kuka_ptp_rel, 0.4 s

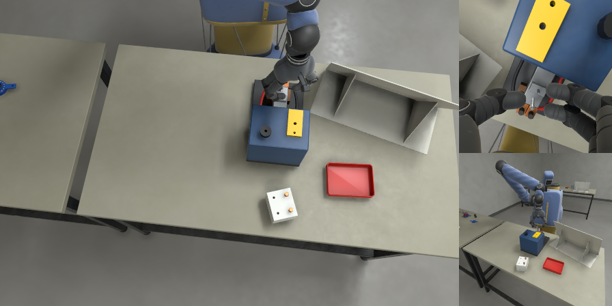R joints 139 13 -113 114 -60 37 -90, 596 80 203, 2 0 -100, 22 -98 0, 25, tips 0 -24 158, 15 23 160, -15 23 160. Torso joints 495. Base. Camera 1124 -106 1192, -32 0 -95, 3 100 -1

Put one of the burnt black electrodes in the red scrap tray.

PTP_REL {A1 1.10, A2 1.80, A3 2.28, A4 8.69, A5 2.75, A6 -1.96, A7 -7.59}
GRIP(17.3)
SET_thumb({thumb_x 0.0, thumb_y 2.9, thumb_z -0.9})
SET_index({index_x 0.0, index_y -0.3, index_z 0.0})
SET_middle({middle_x 0.0, middle_y -0.3, middle_z 0.0})
